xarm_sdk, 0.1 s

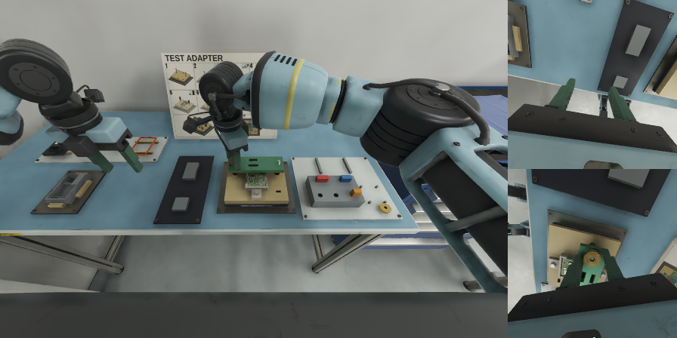R 524 59 952, 0 0 -100, 89 46 0, 37. L 455 314 1002, 0 0 -100, 1 -100 0, 62. Base. Head 0 50. Camera 190 0 1308, 64 0 -77, 0 -100 0
right.set_servo_cartesian([523.5, 58.8, 952.1, 180.0, 0.1, 117.4])
right.set_gripper_position(286)
left.set_servo_cartesian([455.0, 314.1, 1002.4, -179.8, -0.1, 0.5])
left.set_gripper_position(478)
base.move(0.0, 0.0, 0.0)
head.move(0.0, 50.0)

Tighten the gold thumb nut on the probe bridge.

right.set_servo_cartesian([523.5, 58.8, 952.4, 180.0, 0.1, 144.9])
base.move(-0.1, -0.2, 0.0)
head.move(0.1, 49.9)
